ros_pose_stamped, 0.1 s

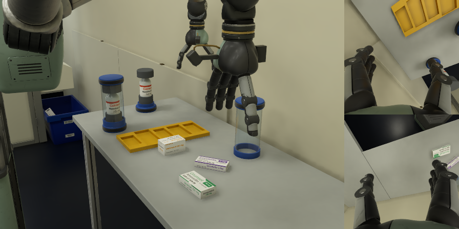R 442 -505 326, 0 0 -100, 0 100 0, 126, tips 0 -75 145, 23 74 147, 0 74 147, -23 74 147. L 649 266 250, 0 0 -100, -92 38 0, 123, tips 0 71 145, 23 -69 147, 0 -69 147, -23 -70 147. Base. Camera 130 -1132 574, 27 90 -34, 96 -29 -1
right_pose: {position: {x: 0.4424, y: -0.5055, z: 0.3258}, orientation: {x: 0.000, y: -1.000, z: -0.001, w: 0.001}}
right_gripper: {position: 0.1261}
right_thumb: {thumb_x: 0.0000, thumb_y: -0.0753, thumb_z: 0.1451}
right_index: {index_x: 0.0230, index_y: 0.0736, index_z: 0.1467}
right_middle: {middle_x: 0.0000, middle_y: 0.0736, middle_z: 0.1467}
right_ring: {ring_x: -0.0230, ring_y: 0.0736, ring_z: 0.1467}
left_pose: {position: {x: 0.6490, y: 0.2660, z: 0.2497}, orientation: {x: 0.556, y: -0.831, z: -0.001, w: 0.002}}
left_gripper: {position: 0.1231}
left_thumb: {thumb_x: 0.0000, thumb_y: 0.0714, thumb_z: 0.1449}
left_index: {index_x: 0.0230, index_y: -0.0690, index_z: 0.1467}
left_middle: {middle_x: 0.0000, middle_y: -0.0694, middle_z: 0.1467}
left_ring: {ring_x: -0.0230, ring_y: -0.0695, ring_z: 0.1466}
base: {forward: 0.0000, left: 0.0000, turn_left: 0.000}

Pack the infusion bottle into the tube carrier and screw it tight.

right_pose: {position: {x: 0.4423, y: -0.5029, z: 0.3269}, orientation: {x: 0.000, y: -1.000, z: -0.001, w: 0.001}}
left_pose: {position: {x: 0.6489, y: 0.2684, z: 0.2492}, orientation: {x: 0.555, y: -0.832, z: 0.000, w: 0.002}}
left_gripper: {position: 0.1229}
left_thumb: {thumb_x: 0.0000, thumb_y: 0.0719, thumb_z: 0.1450}
left_index: {index_x: 0.0230, index_y: -0.0690, index_z: 0.1468}
left_middle: {middle_x: 0.0000, middle_y: -0.0696, middle_z: 0.1467}
left_ring: {ring_x: -0.0230, ring_y: -0.0688, ring_z: 0.1466}
base: {forward: 0.0011, left: -0.0065, turn_left: -0.032}
